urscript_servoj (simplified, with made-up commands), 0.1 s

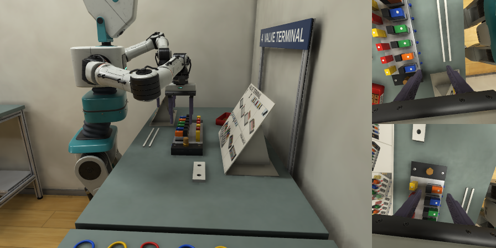R joints 81 55 -74 120 90 -100 -12, 386 -225 126, 0 0 -100, -97 23 0, 72. L joints 113 16 -103 113 -72 76 -11, 341 16 143, 0 1 -100, -97 22 0, 72. Torso joints 381. Base. Camera 245 -1237 454, 15 94 -32, 99 -16 -1
right: servoj([1.4151, 0.9584, -1.2865, 2.1006, 1.5732, -1.7509, -0.2121])
right: rq_move(111)
left: servoj([1.9635, 0.2804, -1.7989, 1.9705, -1.2617, 1.3331, -0.1871])
left: rq_move(112)
set_torso([0.381])
set_base([0.000, 0.000, 0.0000])

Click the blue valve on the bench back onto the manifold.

right: servoj([1.4136, 1.0028, -1.2738, 2.1537, 1.5907, -1.7537, -0.2019])
left: servoj([1.9633, 0.2792, -1.7987, 1.9698, -1.2605, 1.3339, -0.1871])
set_base([0.000, 0.000, -0.0003])
